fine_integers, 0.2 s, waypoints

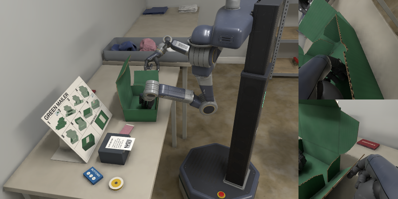R 485 -12 105, -29 54 -79, 73 66 18, 34, tips 15 13 124, 15 81 125, 6 44 74, -10 40 66, -22 39 59. L 371 235 18, 20 11 -97, -56 83 -2, 61, tips 15 -9 124, 21 -85 125, 4 -85 125, -13 -85 122, -28 -88 110. Base. Camera -253 1123 812, 47 -69 -56, -85 -52 -8
48507,-1188,10545,-9748,-23826,-5662,3407,1543,1317,12409,1492,8071,12541,643,4378,7427,-1003,3994,6599,-2171,3888,5943,37095,23462,1795,-8499,27891,680,6064,1538,-916,12382,2107,-8489,12518,402,-8470,12525,-1285,-8500,12157,-2782,-8812,10950,0,0,0

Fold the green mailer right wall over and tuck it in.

47962,-520,10823,-8083,-24795,-6218,3390,1520,1308,12402,1522,7985,12545,642,4389,7356,-1007,3988,6602,-2149,3888,5944,37290,23259,280,-8567,28047,678,5833,2639,-1615,12482,2411,-9409,12549,406,-8490,12528,-1286,-8520,12158,-2811,-8776,10946,-3,-6,1
